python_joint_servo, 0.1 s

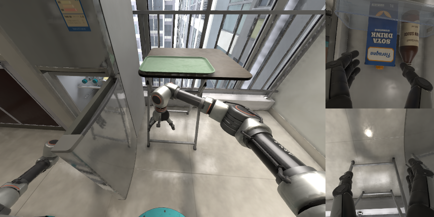R joints 75 5 -78 69 -108 94 152, 557 45 482, 0 0 -100, 0 100 0, 126, tips 0 -75 145, 23 74 147, 0 74 147, -23 74 147. L joints 2 52 -16 58 -55 85 -30, 439 439 336, 15 -89 -43, 99 17 0, 96, tips 0 58 145, 23 -56 147, 0 -56 147, -23 -56 147. Torso joints 273. Camera 134 6 1011, 75 5 -66, 7 -100 0
right.servo_j([1.311, 0.089, -1.366, 1.210, -1.878, 1.643, 2.654])
right.gripper.move(0.126)
right.move_thumb(0.000, -0.075, 0.145)
right.move_index(0.023, 0.074, 0.147)
right.move_middle(0.000, 0.074, 0.147)
right.move_ring(-0.023, 0.074, 0.147)
left.servo_j([0.039, 0.910, -0.280, 1.007, -0.961, 1.491, -0.515])
left.gripper.move(0.096)
left.move_thumb(0.000, 0.058, 0.145)
left.move_index(0.023, -0.056, 0.147)
left.move_middle(0.000, -0.056, 0.147)
left.move_ring(-0.023, -0.056, 0.147)
torso.move(0.273)

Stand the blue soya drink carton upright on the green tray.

left.servo_j([0.018, 0.879, -0.284, 1.060, -0.975, 1.426, -0.492])
left.gripper.move(0.097)
left.move_thumb(0.000, 0.059, 0.146)
